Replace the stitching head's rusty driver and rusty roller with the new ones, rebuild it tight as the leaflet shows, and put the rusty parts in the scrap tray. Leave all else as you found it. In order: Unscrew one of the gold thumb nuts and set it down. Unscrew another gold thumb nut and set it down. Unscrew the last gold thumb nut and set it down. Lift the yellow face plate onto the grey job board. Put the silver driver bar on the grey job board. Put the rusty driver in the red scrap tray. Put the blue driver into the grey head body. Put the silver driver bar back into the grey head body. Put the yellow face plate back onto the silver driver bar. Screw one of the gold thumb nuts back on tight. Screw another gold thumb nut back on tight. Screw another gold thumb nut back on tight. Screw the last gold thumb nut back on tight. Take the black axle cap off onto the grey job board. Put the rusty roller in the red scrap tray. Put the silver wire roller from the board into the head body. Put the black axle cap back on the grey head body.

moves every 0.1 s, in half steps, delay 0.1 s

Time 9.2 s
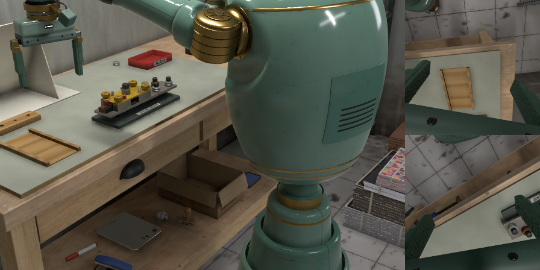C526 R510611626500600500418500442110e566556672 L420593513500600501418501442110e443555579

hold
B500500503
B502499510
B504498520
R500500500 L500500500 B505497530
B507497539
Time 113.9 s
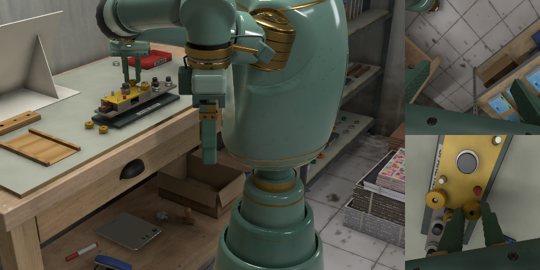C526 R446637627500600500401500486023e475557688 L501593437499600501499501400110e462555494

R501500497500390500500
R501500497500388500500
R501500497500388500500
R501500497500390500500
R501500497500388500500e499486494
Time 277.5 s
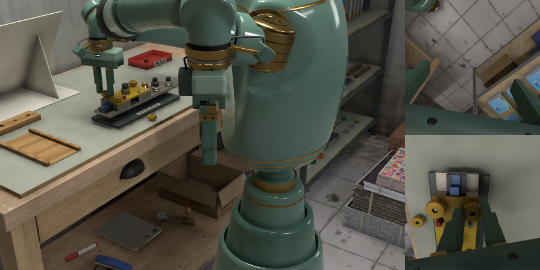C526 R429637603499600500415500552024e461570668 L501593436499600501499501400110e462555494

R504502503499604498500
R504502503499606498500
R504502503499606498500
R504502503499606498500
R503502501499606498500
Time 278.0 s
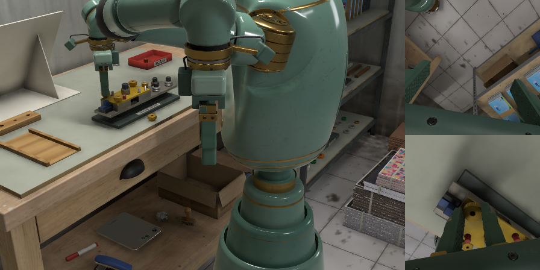C526 R429637603499600500495500600024e461574669 L501593436499600501499501400110e462555494

R503502501499606498500
R503502501499606498500
R503502501499604498500e501532502
R503502501499606498500
R503502501499606498500
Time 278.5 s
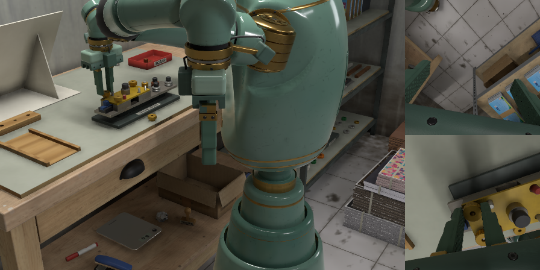C526 R429637604500600500580500560024e461581669 L501593436499600501499501400110e462555494

R503502501499606498500
R503502501500604500500
R502502499500606500500
R500502500499606498500
R500502500499598498500
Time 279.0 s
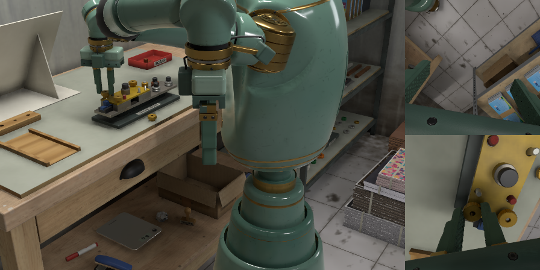C526 R429637603500600500594500466024e461587668 L501593437499600501499501400110e462555494

R500502500500562500500
hold
hold
hold
R500502500498500501515
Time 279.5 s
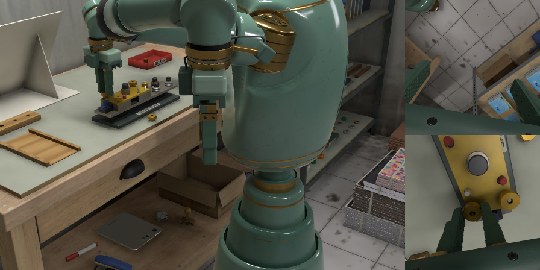C526 R429637603500600500575500434024e462589668 L502593436499600501499501400110e462555494

R500502500498500501509
R500502500500500500500
hold
R502498499500474500500
R503496501500430500500
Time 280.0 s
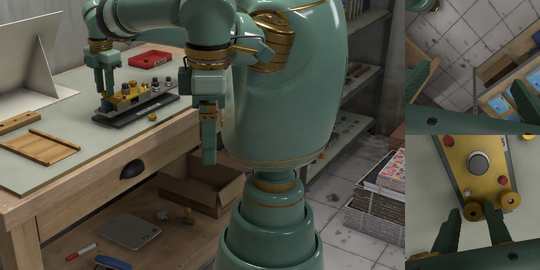C526 R429637603500600500580500439033e462589668 L501593436499600501499501400110e462555494

R501494502500400500500
R500496500500390500500
R500498500500390500500
R500498500500390500500
R501498502498390501500
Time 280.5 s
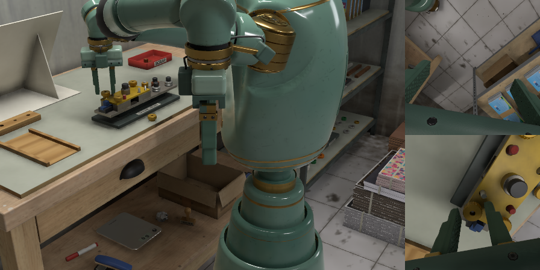C526 R429637603500600500594500533033e461581668 L501593436499600501499501400110e462555494

R503498501498388501500
R502500499500390500500
R502500499501390502500
R500498500501388502500
R501498502500390500500
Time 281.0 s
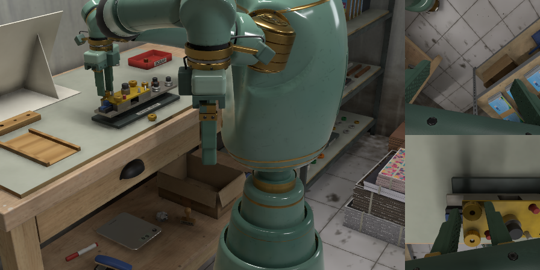C526 R429637603500600500519500598033e461575668 L501593436499600501499501400110e462555494

R500498500500390500500
R502498499500390500500
R502498499500388500500
R500498500498390501500
R500500500498390501500
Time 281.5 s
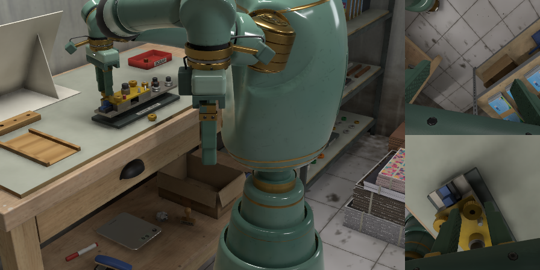C526 R429637603500600500425500566033e461569668 L501593436499600501499501400110e462555494

R501500502500390500500
R502498499500390500500
R500498500500388500500
R501500502501390502500
R500498500500390500500
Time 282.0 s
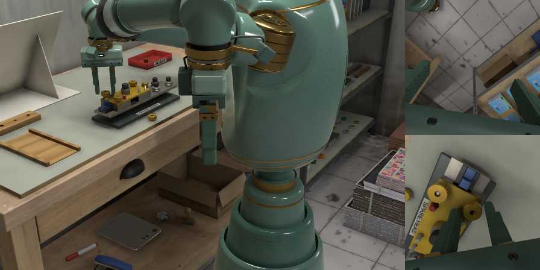C526 R429637604500600500405500468033e461565667 L501593436499600501499501400110e462555494

R502498499500390500500
R502498499500390500500
R502500499500388500500
R500500500500388500500
R501500502500390500500
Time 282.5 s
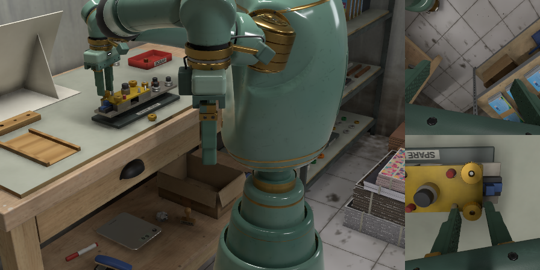C526 R429637603500600500480500402033e461562666 L501593436499600501499501400110e462555494

R500498500501390502500
R502498499501414502480
R503498501500458500500
hold
hold
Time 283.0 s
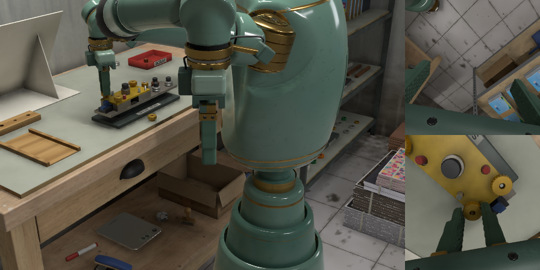C526 R429637604500600500539500408024e462560665 L501593436499600501499501400110e462555494

R500498500500526500500
R500498500500570500500
R500498500500600500500
R500498500499610498500
R500498500500612500500
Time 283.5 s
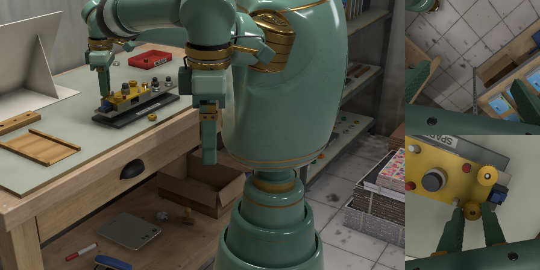C526 R429637604500600500475500403024e461561665 L501593436499600501499501400110e462555494

R500498500500612500500
R500498500500610500500
R501498502500612500500e499520507
R501498502500612500500
R501498502500612500500
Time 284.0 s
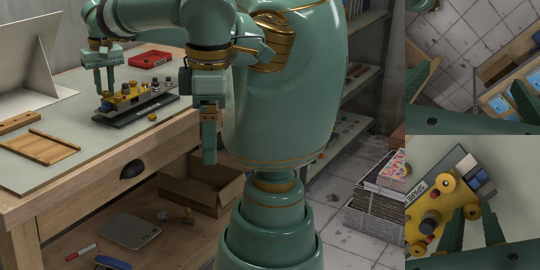C526 R429637603500600500404500473024e461566667 L501593436499600501499501400110e462555494

R501498502500610500500
R501498502500612500500
R501498502500612500500
R501498502500610500500
R501498502500610500500
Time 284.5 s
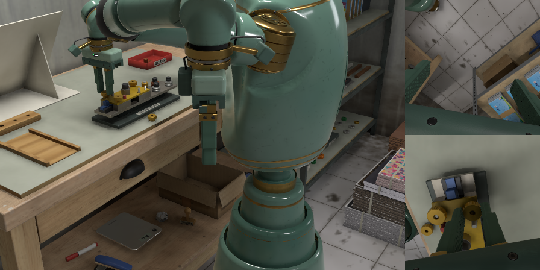C526 R429637603500600500428500569024e461570668 L501593436499600501499501400110e462555494

R501498502500612500500
R501498502500610500500
R501498502500610500500
R503498501500610500500
R503498501500610500500
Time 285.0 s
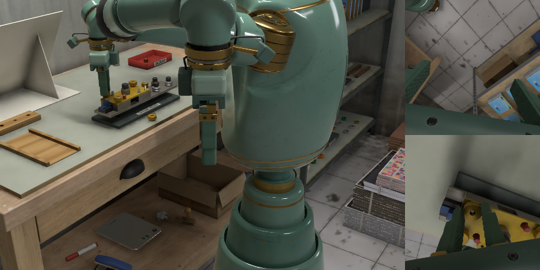C526 R429637603500600500523500597024e461575668 L501593436499600501499501400110e462555494

R501498502500610500500
R501498502500612500500
R501498502500610500500
R501498502500612500500
R501498502498612501500e503532501
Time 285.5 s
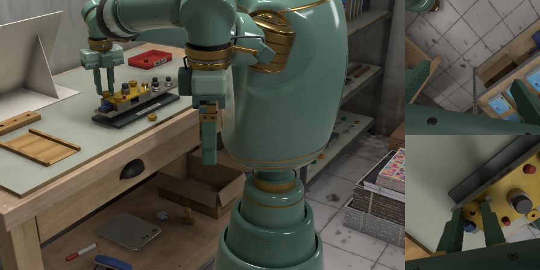C526 R429637603500600500596500529024e461581668 L501593436499600501499501400110e462555494

R501498502498610501500
R501498502500612500500
R501498502500612500500
R501498502500586500500
R501498502500540500500
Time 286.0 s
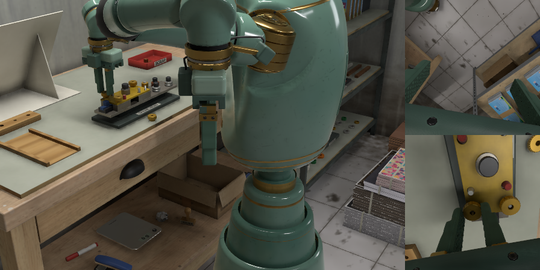C526 R429637603500600500578500437024e462588668 L501593436499600501499501400110e462555494

hold
hold
R501498502500500500514
R501498502500500500509
hold
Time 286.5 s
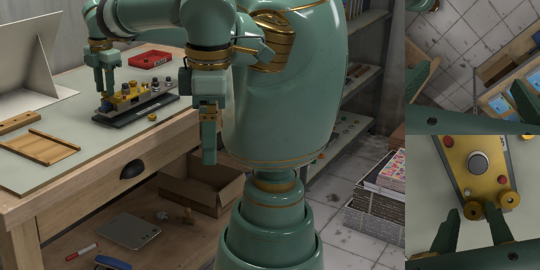C526 R429637604500600500574500433033e462589668 L501593437499600501499501400110e462555494

hold
R502500499500490500500
R502500499500452500500
R502498499500412500500
R500496500500394500500
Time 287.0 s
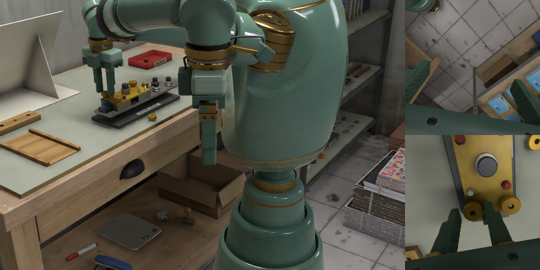C526 R429637603500600500593500463033e461586668 L501593437499600501499501400110e462555494

R500498500500390500500
R503500501500390500500
R503498501500390500500
R500498500500388500500
R500498500500388500500
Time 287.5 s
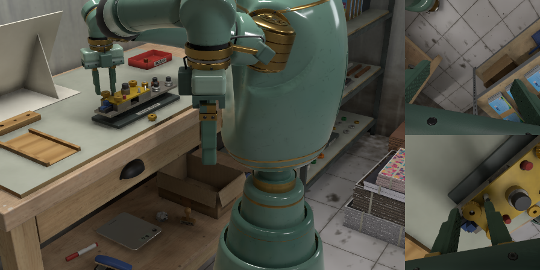C526 R429637604500600500579500561033e461579668 L501593437499600501499501400110e462555494

R502498499498390501500
R502498499498390501500
R501500502500388500500
R500498500501390502500
R500498500501390502500
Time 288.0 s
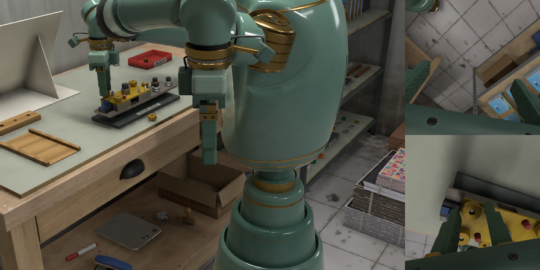C526 R429637604500600500487500599033e461573668 L501593437499600501499501400110e462555494

R502498499500390500500
R502498499500390500500
R500500500500388500500
R500500500500390500500
R500498500500392500500
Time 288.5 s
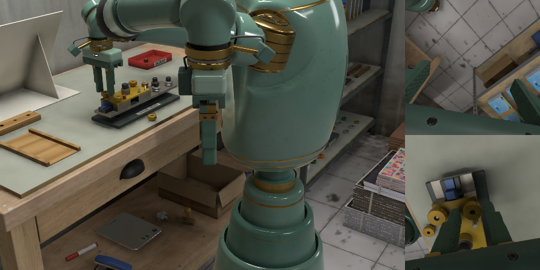C526 R429637603500600500408500539033e461568667 L501593436499600501499501400110e462555494

R501498502500390500500
R503500501500390500500
R502498499500388500500
R500498500500388500500
R500498500500390500500
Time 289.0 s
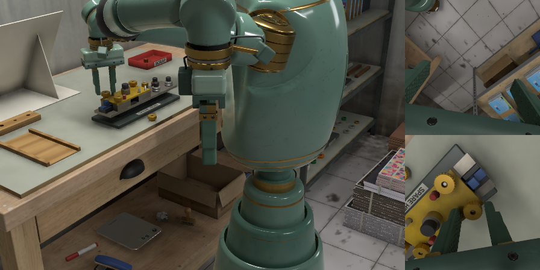C526 R429637603500600500419500441033e461563666 L501593436499600501499501400110e462555494

R501500502500388500500
R502500499500390500500
R502500499500390500500
R500498500500388500500
R501498502500396500500
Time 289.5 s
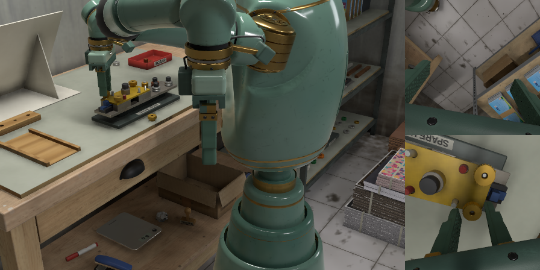C526 R429637603500600500511500401033e462560665 L501593436499600501499501400110e462555494

R503500501500436500500
hold
hold
R500498500500500500480
hold
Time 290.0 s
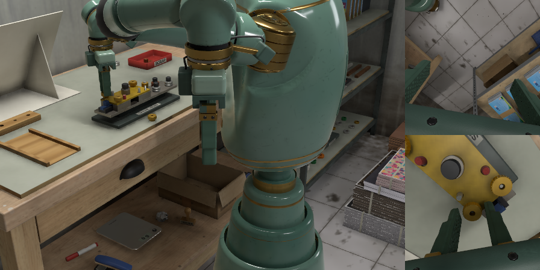C526 R429637604500600500539500408033e462560665 L501593436499600501499501400110e462555494

hold
hold
R500500500500508500500
R500500500500546500500
R500500500500588500500
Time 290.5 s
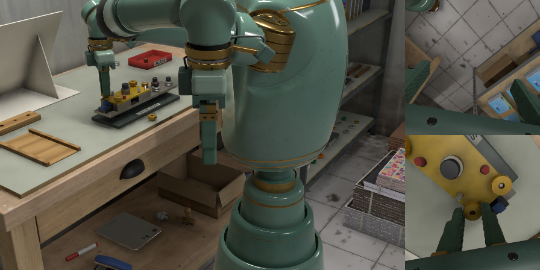C526 R429637604500600500525500403023e462560665 L501593437499600501499501400110e462555494

R500500500500608500500
R500500500500612500500
R500500500500610500500
R500498500500612500500
R501498502500612500500
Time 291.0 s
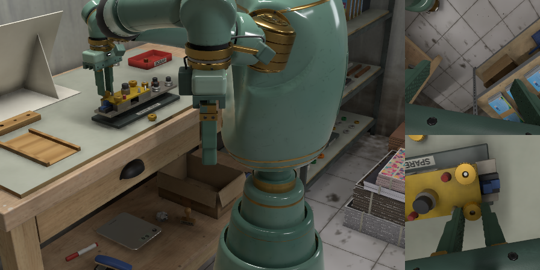C526 R429637603500600500430500428023e461563666 L501593437499600501499501400110e462555494

R501500502499610498500e498520505
R501498502499612498500
R501498502500612500500
R501498502500610500500
R501498502500610500500
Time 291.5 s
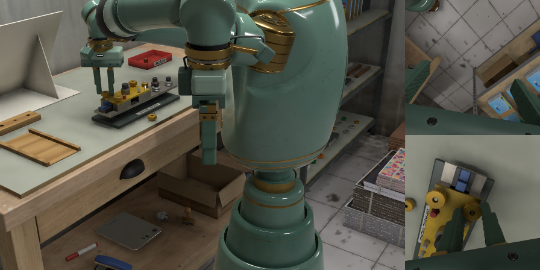C526 R429637603500600500403500524023e461567667 L501593436499600501499501400110e462555494

R501498502499612498500
R501498502499612498500
R503498501500612500500
R503498501500612500500
R503498501499612498500
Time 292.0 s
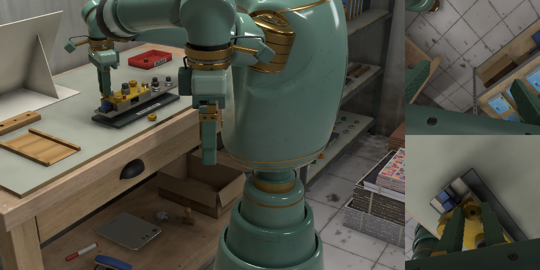C526 R429637603499600500472500596023e461572668 L501593436499600501499501400110e462555494

R503498501499610498500
R503498501499610498500
R503498501500612500500e501530502
R503498501500612500500
R503498501499610498500
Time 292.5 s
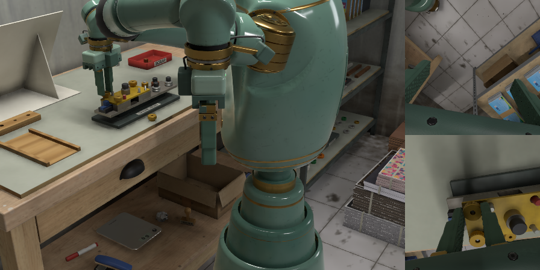C526 R429637603500600501568500573023e461578669 L501593436499600501499501400110e462555494

R503498501497612499500
R503498501500612500500
R503498501500610500500
R503498501500610500500
R501500502500610500500
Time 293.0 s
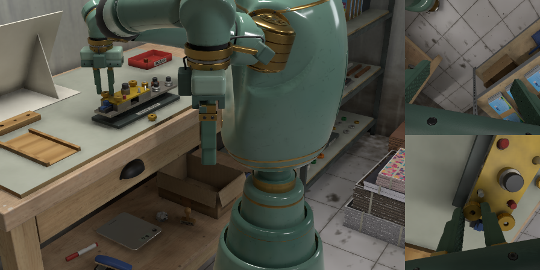C526 R429637603500600500597500477023e461585669 L501593436499600501499501400110e462555494

R501500502500602500500
R501500502500566500500
R501500502500524500500
hold
hold
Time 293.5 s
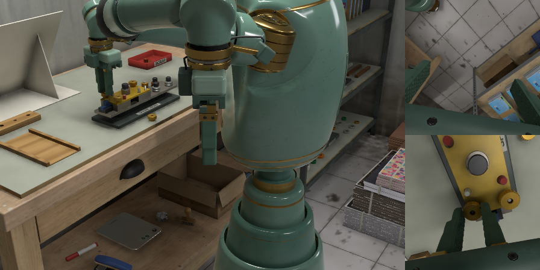C526 R429637603500600500575500433023e462588668 L501593436499600501499501400110e462555494

R501500502500498500514
R501500502500498500510
hold
hold
R502498499500492500500
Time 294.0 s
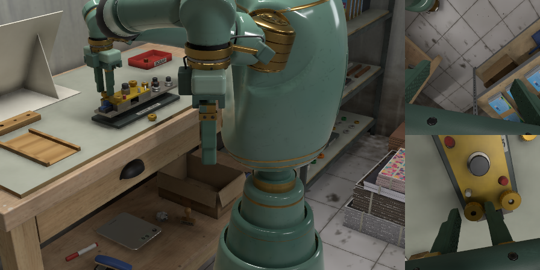C526 R429637604500600500575500434033e462588668 L501593437499600501499501400110e462555494

R502496499500454500500
R502496499500412500500
R500498500500392500500
R500498500500390500500
R500498500500390500500
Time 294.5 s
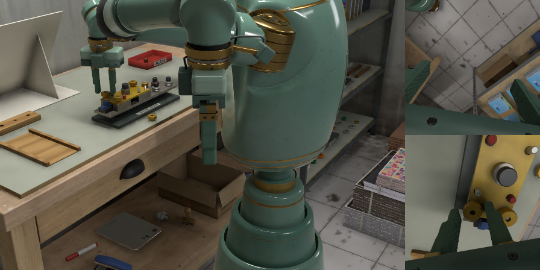C526 R429637603500600500600500504033e461583669 L501593436499600501499501400110e462555494

R500498500500390500500
R502498499500390500500
R503498501500390500500
R503498501498390501500
R500498500498390501500
